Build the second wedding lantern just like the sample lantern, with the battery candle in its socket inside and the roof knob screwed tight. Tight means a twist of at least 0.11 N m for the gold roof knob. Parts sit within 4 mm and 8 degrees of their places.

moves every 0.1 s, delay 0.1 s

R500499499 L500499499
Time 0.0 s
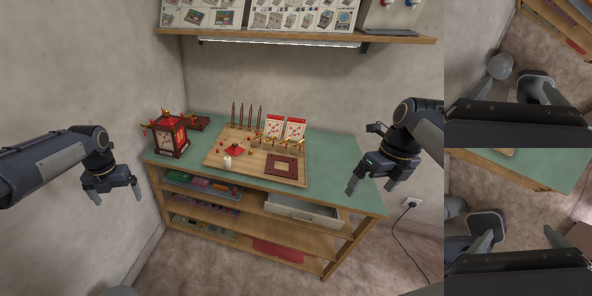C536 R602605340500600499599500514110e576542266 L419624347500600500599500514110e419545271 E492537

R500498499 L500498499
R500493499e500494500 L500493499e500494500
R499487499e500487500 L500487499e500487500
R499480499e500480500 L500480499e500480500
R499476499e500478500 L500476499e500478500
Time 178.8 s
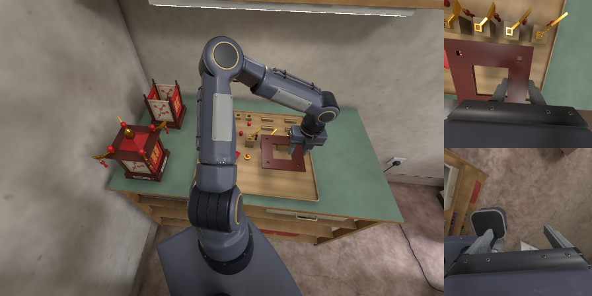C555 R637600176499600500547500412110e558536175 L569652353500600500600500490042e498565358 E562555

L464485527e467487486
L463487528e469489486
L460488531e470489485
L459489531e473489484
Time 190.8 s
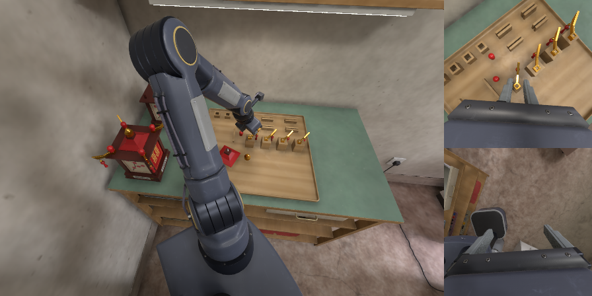C555 R637599176499600500547500412110e559536175 L532658385535590526561500421022e475546333 E562555

hold
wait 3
L499500500
L498500500
hold
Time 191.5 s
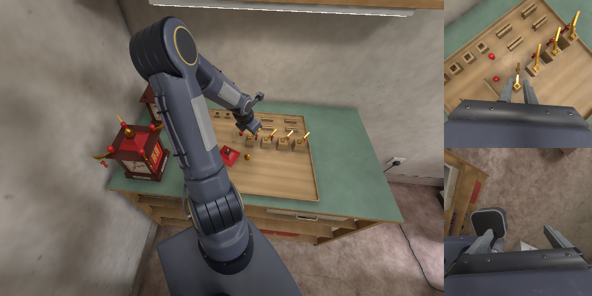C554 R637599176499600500547500412110e559536176 L532658385534590526561500421022e475546334 E562555

hold
L500501500
L503509502
L506518505
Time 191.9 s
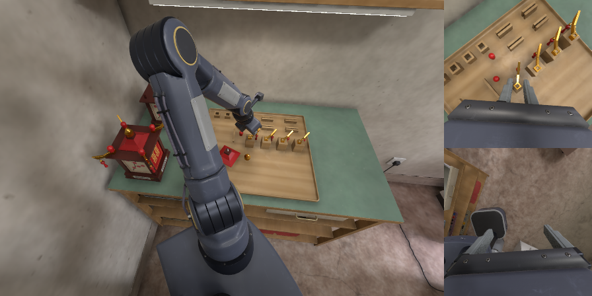C554 R637599176499600500547500412110e559536176 L532659385534590526561500421022e475547334 E562555

L507523506501500499500
L506521505
L504512502
L501504501
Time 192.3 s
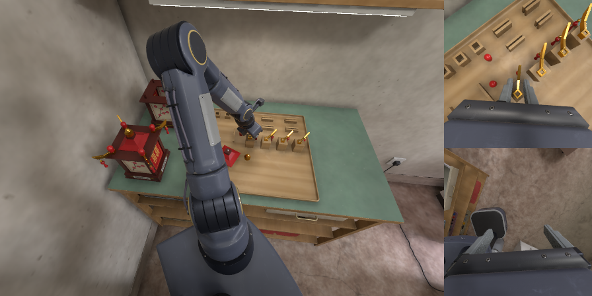C555 R637599176499600500547500412110e559536175 L535668387535590527561500421022e478551341 E562555

hold
L499500500500500500478
hold
hold
L499499499
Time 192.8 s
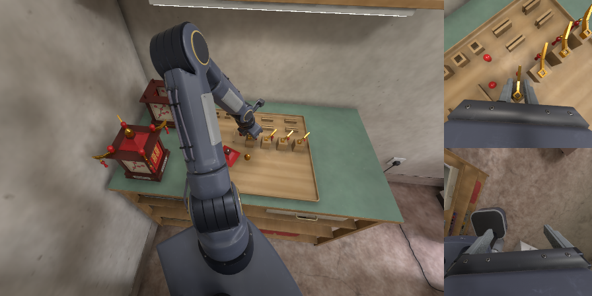C554 R637599176499600500547500412110e559536176 L535668388535590527561500421016e479552343 E562555

hold
hold
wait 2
L499495500
L499490500
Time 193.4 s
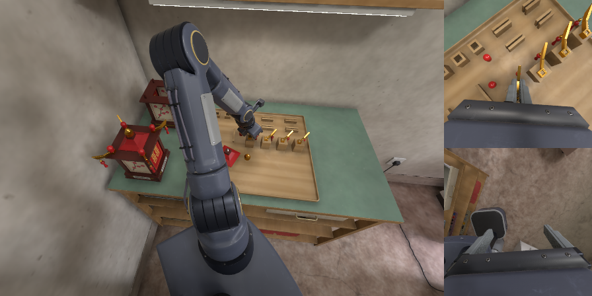C555 R637599176499600499547500412110e559536175 L535668387535590527561500421005e479551342 E562555

L499484500
L496479500
L487468502500498500500
L477460504500496500500
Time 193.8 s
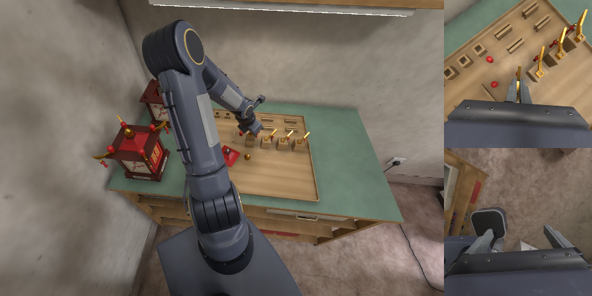C555 R637599176499600499547500412110e559536175 L534661388535590527561500421005e475548335 E562555

L469460505500491500500
L463465505500485500500
L458469506500482500500
L454471506500481500500
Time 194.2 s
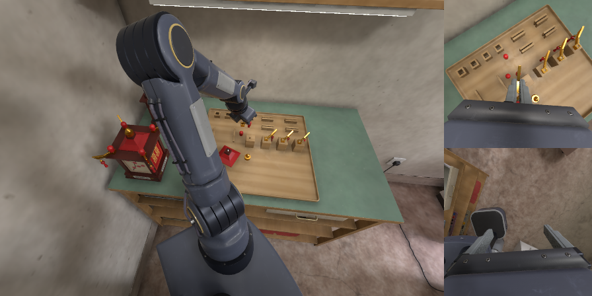C554 R637599176499600499547500412110e559536176 L523647390531590531571500429005e476540322 E562555

L451473508500481500500e533485469
L449475508500481500500
L446477508500481499500
L446480507500481500500
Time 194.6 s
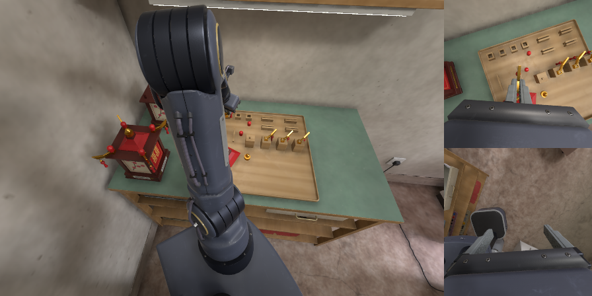C554 R637599176499600499547500412110e559536176 L504636393522590538587500451005e488534309 E562555

L447482507500480500500
L449484507499480500500
L451487507499481500500e495501501
L453489508500481500500e492501503
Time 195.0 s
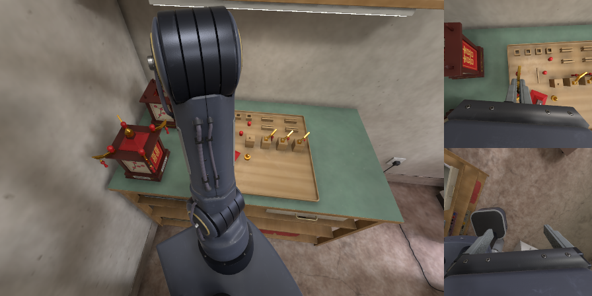C554 R637599176499600500547500412110e559536176 L482628395511590542597499476005e492533307 E562555

L455489509500481500500e492502506
L454489511500480501500e491502509
L456490512500481501500e488504511
L456490514500481500500
